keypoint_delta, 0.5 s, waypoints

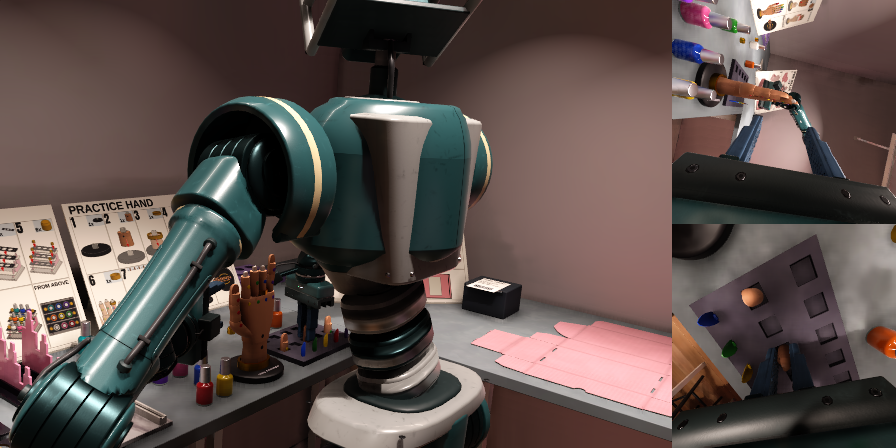R -28 500 1375, 0 100 0, -67 0 74, 16. L -172 344 1045, 26 0 97, 0 -100 0, 56. Base. Camera 527, 1 18 98, 100 -7 0

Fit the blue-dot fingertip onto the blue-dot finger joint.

R501490500494499506505499494 L500500500
